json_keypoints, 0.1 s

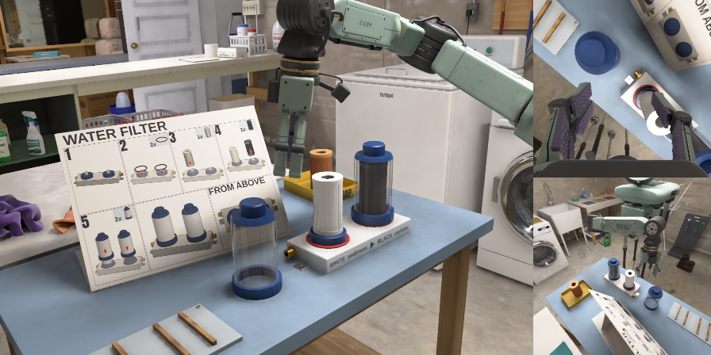R 567 349 1019, 9 9 -99, 69 -73 0, 80. Camera -40 890 1264, 74 -59 -32, -64 -77 -5
{"arm": {"points": [555.4, 338.3, 1137.8, 532.3, 385.6, 1019.0, 600.8, 313.1, 1018.7]}}

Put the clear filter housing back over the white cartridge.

{"arm": {"points": [567.3, 390.9, 1140.7, 536.1, 430.0, 1020.7, 608.4, 361.2, 1021.0]}}
